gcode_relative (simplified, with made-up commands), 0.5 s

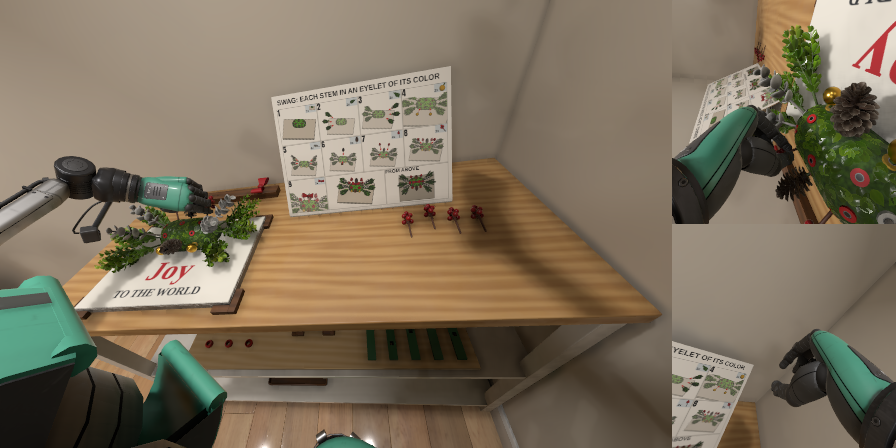R 679 147 1197, 50 8 -86, 85 13 51, 11, tips 15 29 124, 15 65 125, 6 44 74, -10 40 66, -21 39 59. L 370 618 874, 57 23 -79, -37 93 1, 0, tips 14 -38 124, 17 -52 126, 7 -44 68, -9 -41 60, -21 -40 55. Base. Head 34 28. Camera 198 51 1172, 57 49 -66, 54 -83 -16

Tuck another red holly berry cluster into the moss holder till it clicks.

T1 G91 G1 X0.0 Y0.0 Z0.0 A0.0 B0.0 C0.0 S10.6
T2 G91 G1 X-1.7 Y0.1 Z-1.7
